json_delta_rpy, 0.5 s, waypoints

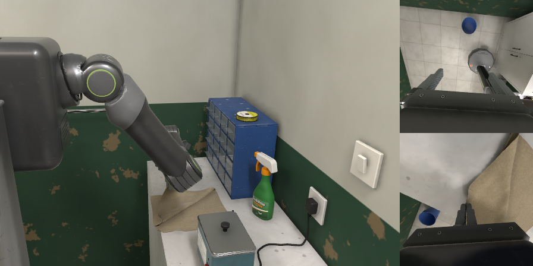R 407 -441 940, -2 -2 -100, -81 -59 3, 2. L 311 319 1370, 0 0 -100, 0 -100 0, 110. Camera -749 -281 1576, 92 -22 -34, -22 -98 3

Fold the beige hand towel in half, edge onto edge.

{"right": {"position": {"x": -13.7, "y": -11.3, "z": 27.3}, "rotation": {"roll": 3.5, "pitch": -6.3, "yaw": 0.3}, "grip": 0.00}, "left": {"position": {"x": 0.8, "y": 0.4, "z": -0.3}}}
